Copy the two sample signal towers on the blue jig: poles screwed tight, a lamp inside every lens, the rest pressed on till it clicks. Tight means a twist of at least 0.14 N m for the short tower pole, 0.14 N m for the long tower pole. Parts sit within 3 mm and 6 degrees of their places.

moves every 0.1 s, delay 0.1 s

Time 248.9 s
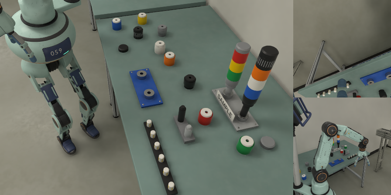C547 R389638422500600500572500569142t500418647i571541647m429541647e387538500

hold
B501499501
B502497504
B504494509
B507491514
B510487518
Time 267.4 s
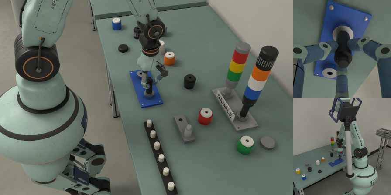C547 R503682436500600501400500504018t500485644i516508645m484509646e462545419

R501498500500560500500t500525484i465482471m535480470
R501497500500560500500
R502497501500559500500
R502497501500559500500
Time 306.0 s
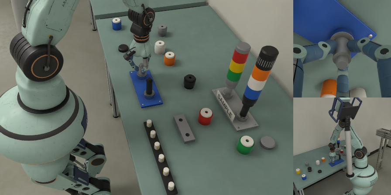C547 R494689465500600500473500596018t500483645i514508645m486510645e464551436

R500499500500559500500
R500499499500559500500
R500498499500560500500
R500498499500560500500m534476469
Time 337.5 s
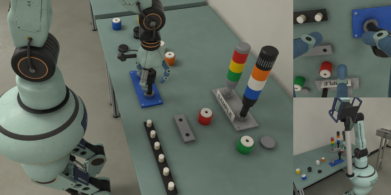C547 R502663410500600501537500593064t500460646i535520646m465520646e445537408

R501541471499503500500
R500541479499502500500
R498538487499502499500
R499529494499503499500
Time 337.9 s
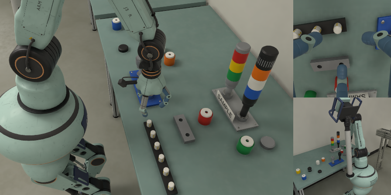C547 R502678400499600500540500592064t500460646i535520646m465520646e457542406

R500519498500503500500
R501509500
hold
hold
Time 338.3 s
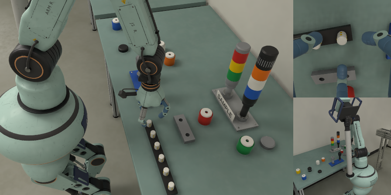C547 R502687398500600500543500590064t500460646i535520646m465520646e466546404

hold
R499505500t500511500i490494500m510495500
R499511499
R500515500t500511500i490494500m510494500
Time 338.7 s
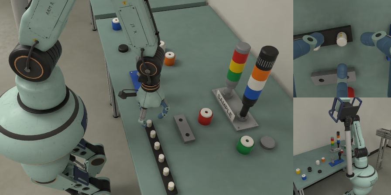C547 R502689398500600500543500590054t500465646i531518647m470518646e467546404

R500516500t500502500i496498499m503498499
R500512500t500512496i483491493m516491494
R500508500t500504501i496498501m503498501
R500504500i499500502
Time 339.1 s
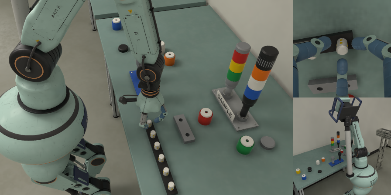C547 R502695398500600500543500590027t500476644i518510643m482511644e472550404

R500502500t500503500i497498500m503498500
Rt500500501i502501501m499501501
hold
Rt500504501i498498501m502499501
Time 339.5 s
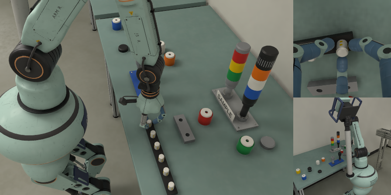C547 R502695398500600500543500590027t500478646i518510646m482511646e473551404

Rt500506500i497498500
Rt500510496i488493495m512493495
Rt500505500i496498500m503498500
Rt500504501i498499501m502498501
